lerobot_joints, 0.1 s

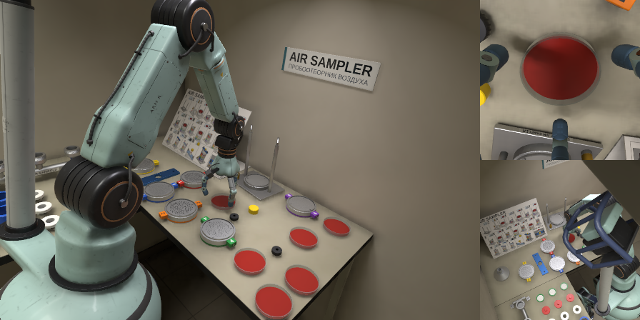R joints -2 20 117 -1 32 -59, 401 14 43, 0 0 -100, 47 88 0, 102, tips 0 -59 147, 51 29 146, -51 30 146. Torso joints 202. Base. Camera -297 -462 586, 77 47 -43, 56 -82 10
{"j1.pos": -1.9, "j2.pos": 20.3, "j3.pos": 117.4, "j4.pos": -0.6, "j5.pos": 31.8, "j6.pos": -59.5, "grip.pos": 72, "thumb_x.pos": 0.0, "thumb_y.pos": -58.9, "thumb_z.pos": 146.8, "index_x.pos": 50.9, "index_y.pos": 29.5, "index_z.pos": 146.4, "middle_x.pos": -51.4, "middle_y.pos": 29.9, "middle_z.pos": 146.5, "t1.pos": 201.5, "forward.pos": 0.0, "left.pos": 0.0, "turn_left.pos": 0.0}

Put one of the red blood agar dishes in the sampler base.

{"j1.pos": -2.0, "j2.pos": 22.7, "j3.pos": 116.5, "j4.pos": -1.0, "j5.pos": 30.4, "j6.pos": -58.9, "grip.pos": 72, "thumb_x.pos": 0.0, "thumb_y.pos": -58.6, "thumb_z.pos": 146.3, "index_x.pos": 51.1, "index_y.pos": 29.7, "index_z.pos": 146.4, "middle_x.pos": -52.0, "middle_y.pos": 29.6, "middle_z.pos": 147.0, "t1.pos": 201.5, "forward.pos": 0.0, "left.pos": -0.1, "turn_left.pos": 0.0}
